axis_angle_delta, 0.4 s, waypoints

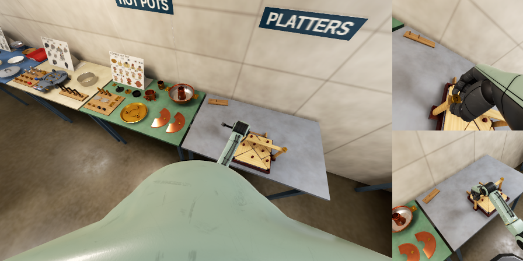R 570 -294 1000, 0 0 -100, 78 -62 0, 17, tips 19 38 148, 31 76 149, 8 74 149, -13 51 68. Base. Camera 99 -1 1792, 54 -1 -84, -1 -100 0

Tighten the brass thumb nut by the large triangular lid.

position: 0.2 0.1 0.0; rotation: -0.02 0.01 -1.00 22.6; gripper: 0.3; thumb: 0.4 2.4 -0.8; index: -0.2 -1.1 -0.4; middle: 0.0 -1.0 -0.4; ring: 0.0 -0.1 0.0
base: 0.0 0.0 0.0
